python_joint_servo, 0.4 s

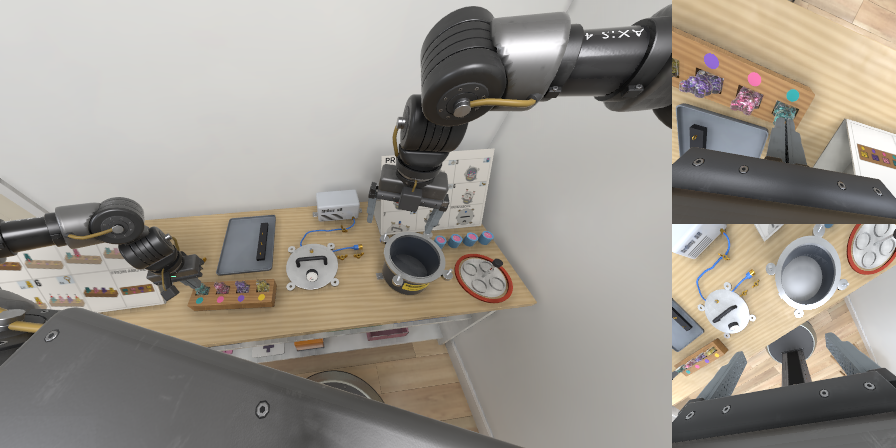R joints 115 6 -98 105 -79 23 -171, 456 -34 1134, 0 0 -100, 0 -100 0, 110. L joints 41 84 -68 124 -67 -21 -28, 303 493 873, 6 2 -100, -46 89 -1, 1. Torso joints 800. Base. Camera 125 19 1492, 62 16 -77, 25 -97 0
right.servo_j([2.009, 0.109, -1.704, 1.825, -1.376, 0.400, -2.987])
right.gripper.move(0.110)
left.servo_j([0.717, 1.465, -1.191, 2.160, -1.177, -0.372, -0.486])
left.gripper.move(0.001)
torso.move(0.800)
base.move(0.000, 0.000, 0.000)

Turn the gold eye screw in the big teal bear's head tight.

right.servo_j([2.009, 0.108, -1.705, 1.823, -1.376, 0.401, -2.988])
left.servo_j([0.702, 1.469, -1.185, 2.155, -1.161, -0.371, -0.960])
left.gripper.move(0.000)
